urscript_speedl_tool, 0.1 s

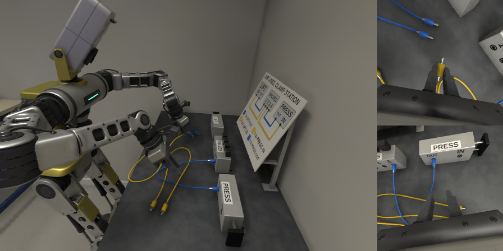R -21 436 529, 56 83 4, 7 0 -100, 28. L 4 507 907, 32 92 24, 60 0 -80, 14. Base. Camera 581, 2 45 89, 100 -5 0

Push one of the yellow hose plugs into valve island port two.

speedl(in_tool([0.000, 0.000, 0.000, 0.00, 0.00, 0.00]), a=5) # right
rq_move(191) # right
speedl(in_tool([0.010, 0.134, 0.018, -0.30, 0.08, 0.62]), a=5) # left
rq_move(254) # left
set_base([0.000, 0.000, 0.00])
